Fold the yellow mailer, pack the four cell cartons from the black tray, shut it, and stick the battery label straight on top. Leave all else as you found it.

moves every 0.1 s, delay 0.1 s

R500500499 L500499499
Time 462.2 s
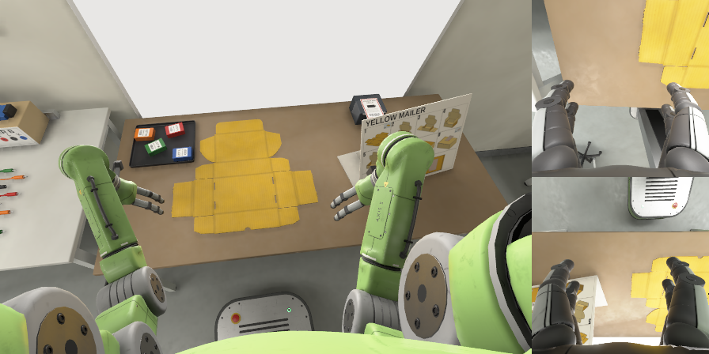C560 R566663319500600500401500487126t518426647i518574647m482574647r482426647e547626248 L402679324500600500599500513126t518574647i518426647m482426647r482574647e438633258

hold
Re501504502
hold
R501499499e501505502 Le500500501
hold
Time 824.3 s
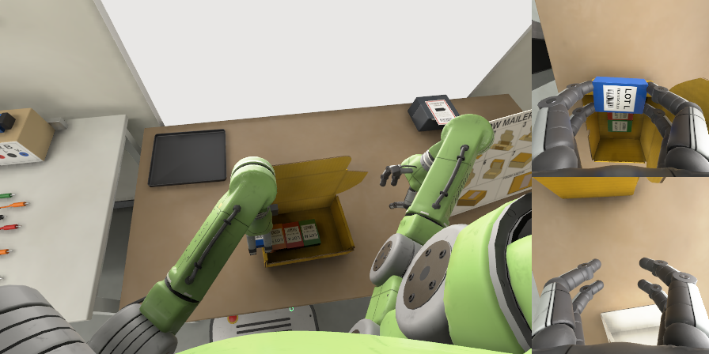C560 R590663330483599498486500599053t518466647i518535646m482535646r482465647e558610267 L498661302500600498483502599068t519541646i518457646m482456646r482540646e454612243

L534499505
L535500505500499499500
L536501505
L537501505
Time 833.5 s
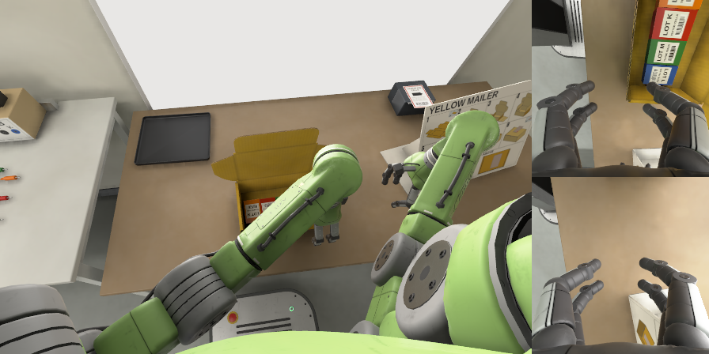C560 R590660329483599498486500599053t518466647i518535646m482535646r482465647e558608267 L533658307504600499482501598072t519544646i518456646m482456646r482544646e472609257

B446465503
B449466503
B454470503
B461475502
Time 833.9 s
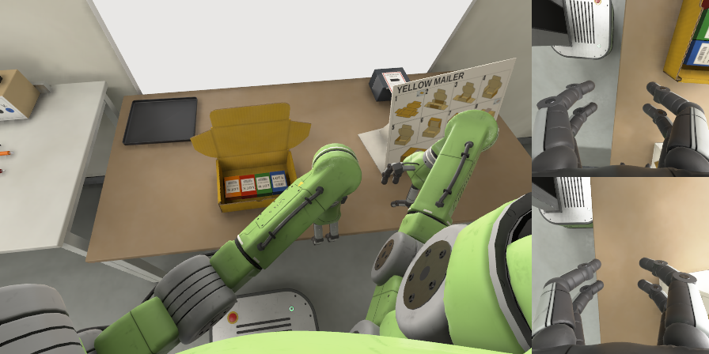C560 R590660330483598498486500599053t518466647i518535646m482535646r482465647e556608270 L533658307504600500482501598072t519544646i518456646m482456646r482544646e470609261

B469480501
B479486501
B490493501
hold
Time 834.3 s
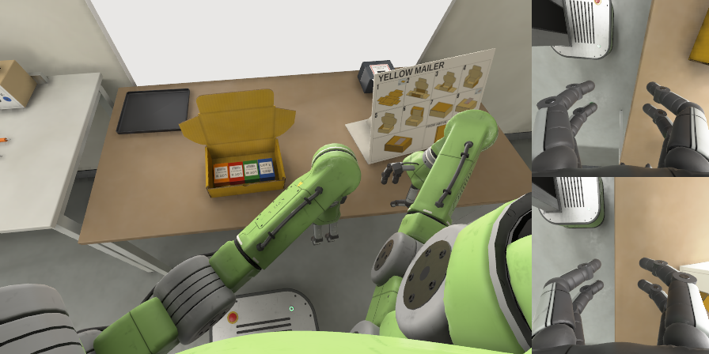C560 R589660330483598498486500599053t518466647i518535646m482535646r482465647e556608269 L532658308504600500482501598072t519544646i518456646m482456646r482544646e471609259

hold
hold
hold
hold
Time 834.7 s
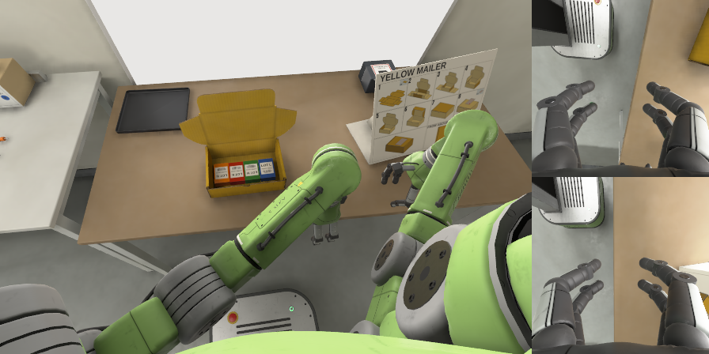C560 R590660329483599497486500599053t518466647i518535646m482535646r482465647e559608266 L533658307504600499482502598072t519544646i518456646m482456646r482544646e473609257

hold
hold
hold
hold
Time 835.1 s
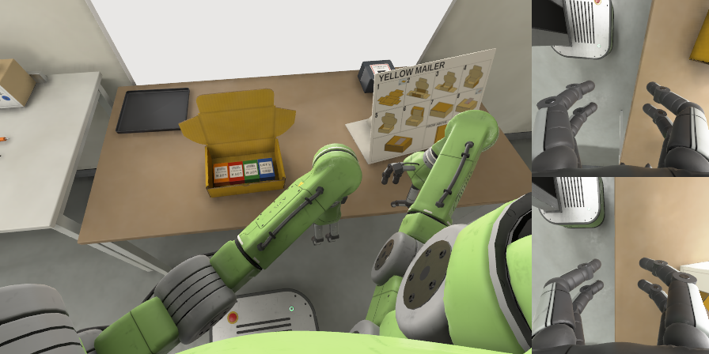C560 R590660330483598498486500599053t518466647i518535646m482535646r482465647e558608268 L533658307504600500482501598072t519544646i518456646m482456646r482544646e472609258

L499498499
R500500498e500499500 L500495498e501496500
Re500497500 L500491498e501492500
Re499495499 L499488499e500488500
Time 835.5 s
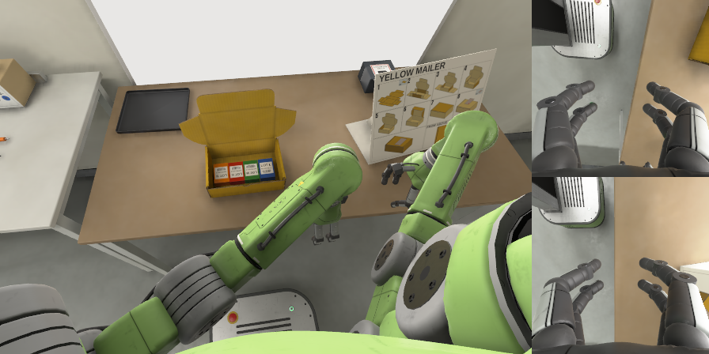C560 R590661329483598497486500599053t518466647i518535646m482535646r482465647e558609267 L533657307504600500482501598072t519544646i518456646m482456646r482544646e473609257

Re499494499 L499486499e500486500
Re499494499 L499483499e500485500
Re499495500 L499483499e500486500
Re499496500 L499488499e500489500
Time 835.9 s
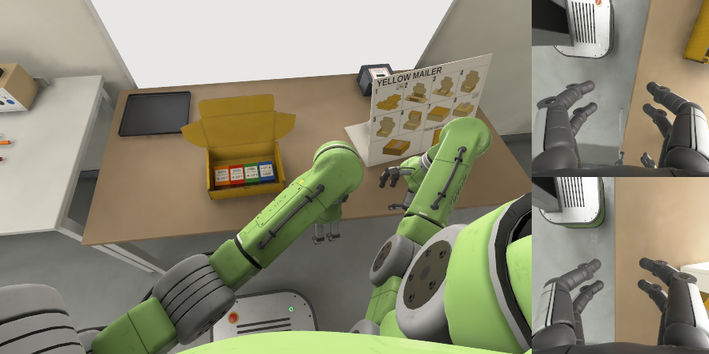C560 R590666329483598497486500599053t518466647i518535646m482535646r482465647e558611267 L533655307504600500482501598072t519544646i518456646m482456646r482544646e472607257

Re499497499 L499492499e500492500
Re499497500 L499493499e500494500
Re500498500 L499494499e500495500
Re500498500 L499496499e500496500
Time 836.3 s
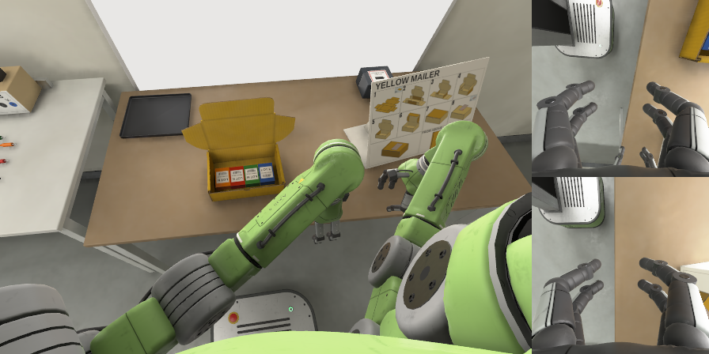C560 R590668329483599497486500599053t518466647i518535646m482535646r482465647e558612267 L533655307504600500482501598072t519544646i518456646m482456646r482544646e472606258

Re500498500 L499496499e500496500
Re500498500 L500495499e501496500
Re500499500 L500496499e500497500
hold
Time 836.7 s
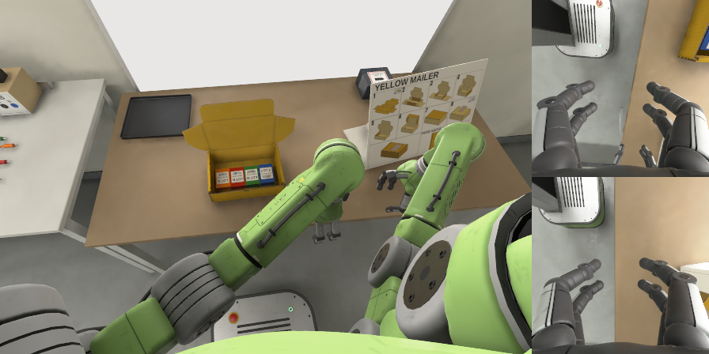C560 R590670329483598497486500599053t518466647i518535646m482535646r482465647e558612267 L533654307504600499482501598072t519544646i518456646m482456646r482544646e473606258

hold
hold
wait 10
R493495504501500501500i500499500m500499500r500501500 L491497504500493500500t500499500i500501500
R486491510501500503500t500501500i500498500r500502500 L483494510500486500500m500501500r500499500e495503502
